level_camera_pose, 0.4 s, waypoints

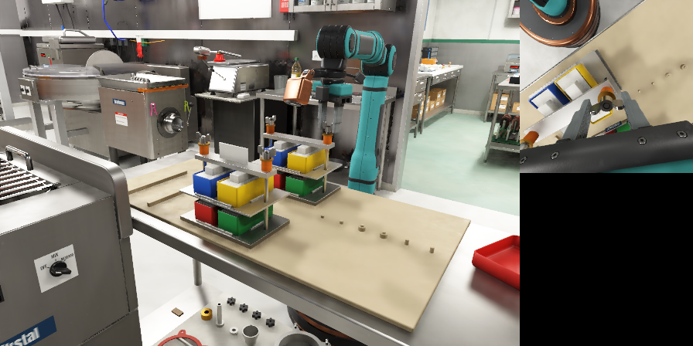R 196 239 1036, -1 100 0, 54 0 -84, 47. Base. Camera 465, 0 34 94, 100 -1 0
R549560509499600500554500416047 B500500500

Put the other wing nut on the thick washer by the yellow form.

R549560509500600500546500411037 B501500500
